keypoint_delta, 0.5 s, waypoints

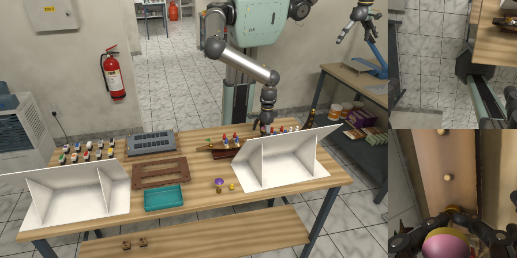R 333 767 1005, 1 100 -8, -14 8 99, 1, tips 0 -11 143, 23 77 145, 0 7 144, -23 77 145. L 750 354 1201, 0 100 0, -98 0 -20, 126, tips 0 76 145, 23 -102 129, 0 -74 147, -23 -102 129. Base. Camera 850, -2 58 81, 100 3 0

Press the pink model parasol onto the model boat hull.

R499509500502500505503499496t500514494i500500500m500478489r500500500 L499500500500500499500500499t500500500i500499499r500499499 B500500500
